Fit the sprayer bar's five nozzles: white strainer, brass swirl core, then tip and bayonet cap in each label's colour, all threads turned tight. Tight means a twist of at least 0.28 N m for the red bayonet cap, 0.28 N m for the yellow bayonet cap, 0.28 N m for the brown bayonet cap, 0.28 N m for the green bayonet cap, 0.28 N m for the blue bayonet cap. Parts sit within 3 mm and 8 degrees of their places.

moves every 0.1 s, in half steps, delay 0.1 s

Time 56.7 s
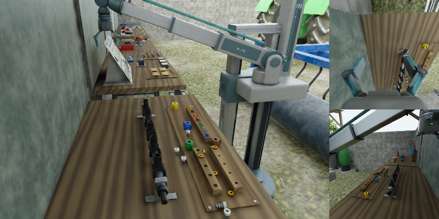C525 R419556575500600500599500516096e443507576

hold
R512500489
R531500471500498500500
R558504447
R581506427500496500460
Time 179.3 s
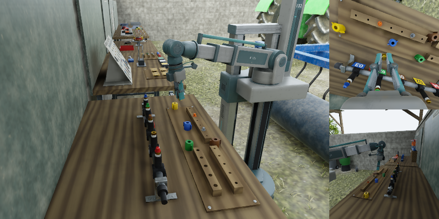C525 R512602502515598509550501414011e525550509

R449482370498484501500
R449484370498484501500
R449488370500484500500
R447490371500486500500
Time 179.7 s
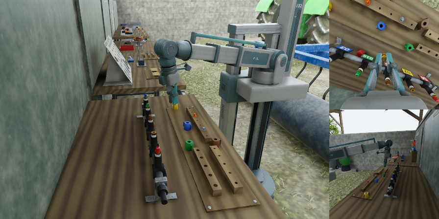C525 R504599480514598511558501419011e516547488

R447492371499486498500
R448494368497486499500
R448498368498486501500
R449502370498488501500
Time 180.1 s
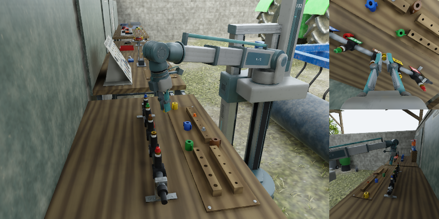C525 R495598458514598511565500424011e506546467

R452508378500490500500
R456512391500492500500
R469522420
R478526447
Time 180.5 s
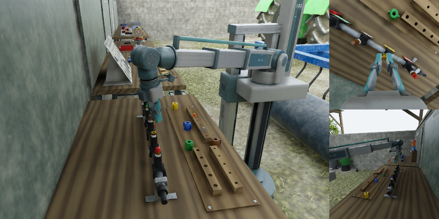C525 R487600440513598512568500427011e498547449

R489522474498498501500
hold
hold
hold
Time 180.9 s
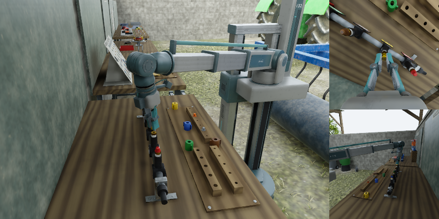C525 R486602436512599512569500428011e497550446

hold
R500504500498500501500
R501508502497500502500
R503510501
R503512501
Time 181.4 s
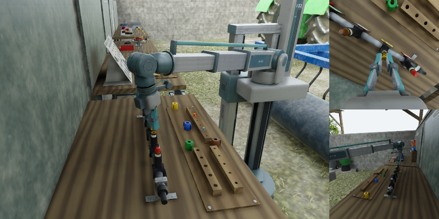C525 R486603436511599511569500428011e498550447

R502512499
R500512500
R500510500
R498508501
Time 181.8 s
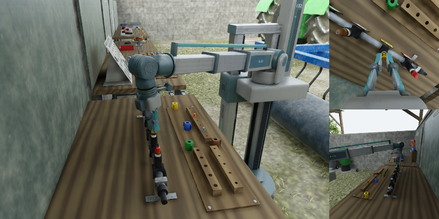C525 R486605436511599510569500428011e498552447

hold
hold
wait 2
R500500500500500500513
hold
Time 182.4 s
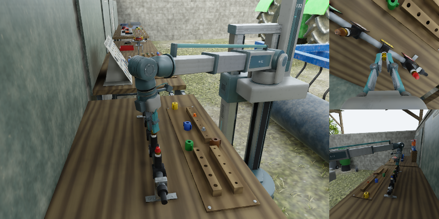C525 R486606436511599510569500428011e498553447

hold
hold
R503490501
R506472501
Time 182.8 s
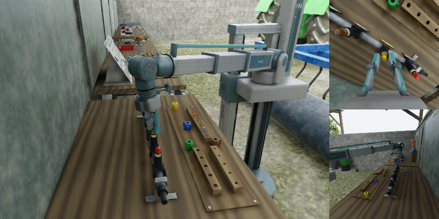C525 R486606436511599510569500428025e498552447

R521460512498496501519
R544462528497492502500
R571478546495486503500
R594498559493480505500
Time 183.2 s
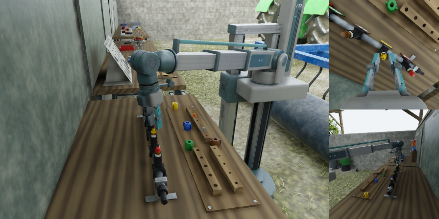C525 R490600439510599510571499429026e504547451

R606522565492476506500
R609542566490472507500
R603562565490470507500
R593578557490470507500
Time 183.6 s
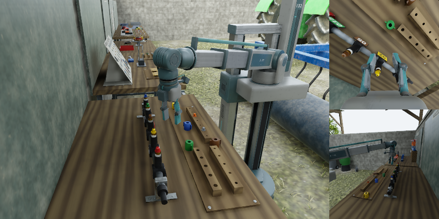C525 R507604449506600506580499440043e524552465

R576592547490472507500
R557602536492476506500
R538598523493482505500
R521584512497488502500
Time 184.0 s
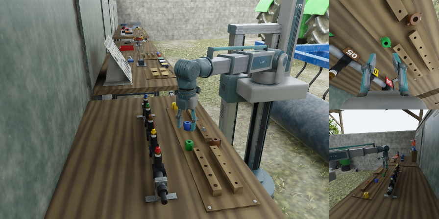C525 R520619457501600501588499453044e537566475

R509558506
R503532501498496501500
R500514500
hold
